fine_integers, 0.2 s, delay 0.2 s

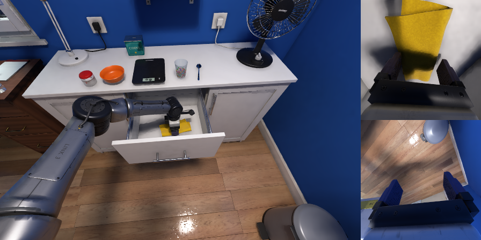R 365 -504 1060, 0 0 -100, 0 -100 0, 94. L 619 207 607, 0 0 -100, -89 -46 0, 82. Base. Head 20 54. Camera 228 25 1276, 54 20 -81, 35 -94 0
36511,-50353,106047,31404,14,2,9400,61943,20689,60738,26816,-16356,-30,8217,0,0,0,3546,9509

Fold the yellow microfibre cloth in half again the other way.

36514,-50352,106050,31404,14,2,9400,62738,20955,62558,26816,-16391,-17,7017,-8,19,1,3540,9506
